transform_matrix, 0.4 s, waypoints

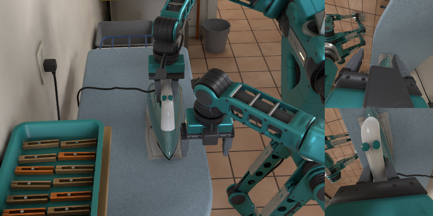R 456 31 998, 0 0 -100, 100 -2 0, 34. L 382 290 1032, 0 -22 -98, 100 0 0, 84. Camera 509 1057 1743, -3 -79 -61, -100 5 -1
right matrix: 0.018 1.000 0.000 0.456 1.000 -0.018 0.003 0.031 0.003 0.000 -1.000 0.998; gripper: 0.034
left matrix: 0.000 1.000 0.005 0.382 0.976 0.001 -0.216 0.290 -0.216 0.005 -0.976 1.032; gripper: 0.084

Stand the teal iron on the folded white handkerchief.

right matrix: 0.014 1.000 0.003 0.455 1.000 -0.014 0.004 0.034 0.004 0.002 -1.000 0.985; gripper: 0.000
left matrix: 0.000 1.000 0.006 0.381 0.977 0.001 -0.215 0.290 -0.215 0.006 -0.977 1.032
